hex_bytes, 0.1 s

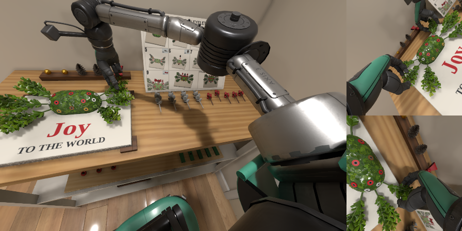R -189 304 381, 35 88 -33, -50 48 72, 45, tips 14 21 124, 24 80 125, 6 82 125, -10 42 56, -22 41 52. L -436 239 215, 1 100 8, -20 9 -98, 22, tips 15 -28 124, 24 -65 126, 6 -65 125, -10 -40 66, -22 -39 60. Base. Head -30 36. Camera 1160, 11 76 64, 99 -14 0

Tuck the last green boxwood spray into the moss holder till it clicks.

7E68097FC800800800AFF7F376482A80984780A7FC84D80F8008008007F98077ED800800800800800800C43800800800800800800800800800800800800800800800800800800800800
